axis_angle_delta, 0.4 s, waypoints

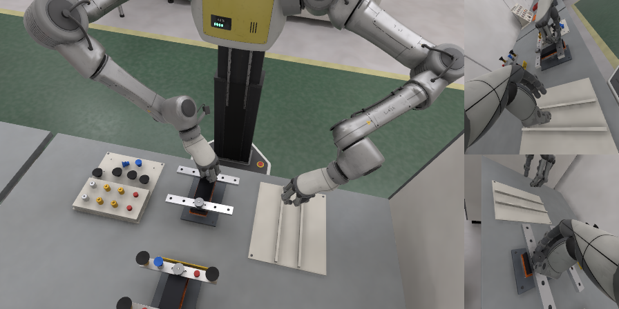R 496 2 104, -1 1 -100, 66 75 0, 21, tips 15 31 134, 26 67 135, 6 68 135, -11 45 61. L 540 296 134, 0 0 -100, -37 93 0, 40, tips 14 -23 134, 26 -79 135, 7 -79 135, -11 -43 71. Base. Camera 968 137 860, -59 -8 -80, -20 98 5

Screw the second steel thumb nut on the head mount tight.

right position: -0.1 0.0 -0.1; rotation: -0.01 -0.01 -1.00 48.9; gripper: 0.6; thumb: 0.0 1.8 -0.6; index: -0.2 -0.9 -0.3; middle: 0.1 -0.7 -0.4; ring: 0.0 0.1 -0.1
left position: 0.0 0.0 0.0; thumb: 0.0 0.0 0.0; index: 0.0 0.0 0.0; middle: 0.0 0.0 0.0; ring: 0.0 0.0 0.0
base: 0.0 0.0 0.0
